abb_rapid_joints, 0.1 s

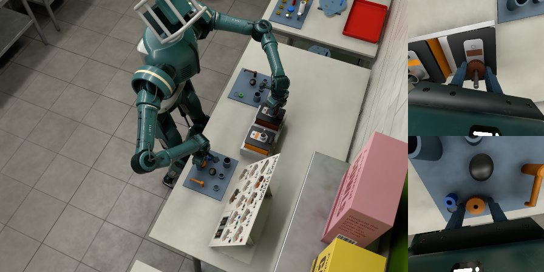R joints 56 69 -97 125 -124 67 64, 289 -273 24, 0 0 -100, 1 -100 0, 52. L joints 82 18 -91 75 -96 85 -146, 526 69 160, 0 0 -100, 40 92 0, 40. Torso joints 462. Base. Camera 664 -1018 1679, -22 46 -86, 91 41 -2
T_ROB_R: MoveAbsJ [55.8,68.5,-97.1,124.7,-124.4,66.9,63.6], vmax, fine, tool0;
T_ROB_R: g_MoveTo 52.4;
T_ROB_L: MoveAbsJ [82.5,18.5,-91.0,75.2,-96.0,85.1,-146.4], vmax, fine, tool0;
T_ROB_L: g_MoveTo 39.6;
Set_torso [461.5];
Set_base [0.0,0.0,0.0];

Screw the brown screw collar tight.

T_ROB_L: g_MoveTo 60.6;
